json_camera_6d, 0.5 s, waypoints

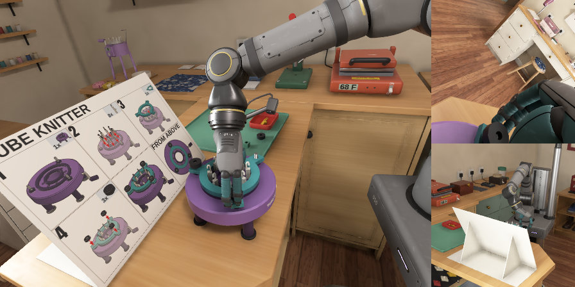R 36 89 435, 11 84 52, -18 54 -83, 24, tips 13 19 105, 18 55 106, 3 57 106. Base. Camera 425, -11 -85 -52
{"arm": {"position": [0.036, 0.089, 0.435], "rotation": [0.977, 0.002, -0.213, -0.181, 0.535, -0.825], "gripper": 0.024, "thumb": [0.013, 0.019, 0.105], "index": [0.018, 0.055, 0.106], "middle": [0.003, 0.057, 0.106]}, "base": [0.000, 0.000, 0.000]}

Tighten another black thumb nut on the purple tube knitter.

{"arm": {"position": [0.036, 0.089, 0.435], "rotation": [0.377, 0.449, -0.810, -0.920, 0.286, -0.269], "gripper": 0.004, "thumb": [0.015, 0.041, 0.098], "index": [0.017, 0.041, 0.101], "middle": [0.003, 0.049, 0.103]}, "base": [0.000, 0.000, 0.000]}
